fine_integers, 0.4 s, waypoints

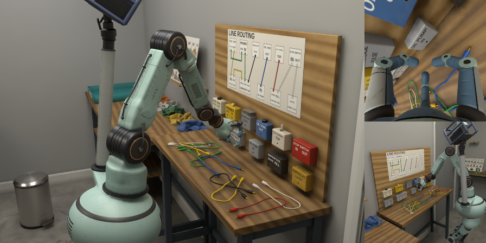R 509 193 113, 70 14 -70, -68 -13 -72, 30, tips 0 -23 133, 20 12 133, -20 12 133. Base. Camera -278 -1259 714, 33 90 -29, 94 -35 -2
50906,19337,11286,-18835,15566,-6565,2973,0,-2279,13288,1955,1154,13263,-1997,1164,13264,0,0,0

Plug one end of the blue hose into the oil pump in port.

49307,18295,10429,-16088,19982,-3925,3199,0,-2444,13293,2055,1253,13263,-2097,1264,13264,1,0,0
